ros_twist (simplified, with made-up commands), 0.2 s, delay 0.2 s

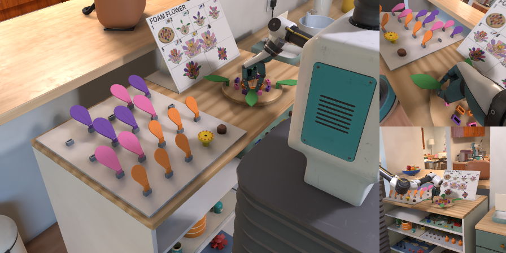R 440 -439 66, -20 26 -94, 88 47 -6, 5, tips 15 32 124, 16 59 126, 7 45 62, -10 43 56, -22 41 51. Base. Camera -156 610 774, 52 -61 -59, -77 -64 -2

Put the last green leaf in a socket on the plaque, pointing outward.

twist: {linear: {x: 0.000, y: 0.004, z: -0.011}, angular: {x: 0.00, y: 0.00, z: 0.00}}
gripper: {position: 0.000}
thumb: {thumb_x: 0.000, thumb_y: 0.000, thumb_z: 0.000}
index: {index_x: 0.000, index_y: 0.000, index_z: 0.000}
middle: {middle_x: 0.000, middle_y: 0.000, middle_z: 0.000}
ring: {ring_x: 0.000, ring_y: 0.000, ring_z: 0.000}
little: {little_x: 0.000, little_y: 0.000, little_z: 0.000}
cmd_vel: {linear: {x: 0.000, y: 0.000}, angular: {z: 0.00}}
